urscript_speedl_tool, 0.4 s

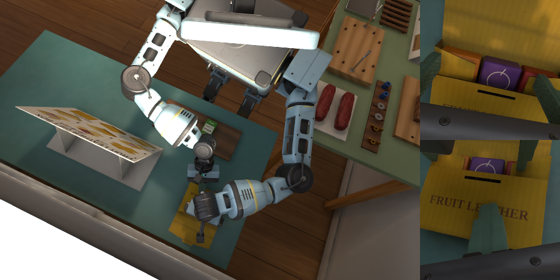R 60 1020 188, 0 77 -64, -100 2 2, 0. L 65 1028 106, 2 100 -4, -92 3 38, 110. Base. Camera 1069, 8 93 37, 100 -9 0

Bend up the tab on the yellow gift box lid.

speedl(in_tool([-0.006, 0.003, -0.004, 0.00, 0.00, 0.00]), a=5) # right
rq_move(255) # right
speedl(in_tool([0.050, 0.002, -0.065, -0.13, 0.33, 0.35]), a=5) # left
rq_move(81) # left
set_base([0.000, 0.000, 0.000])
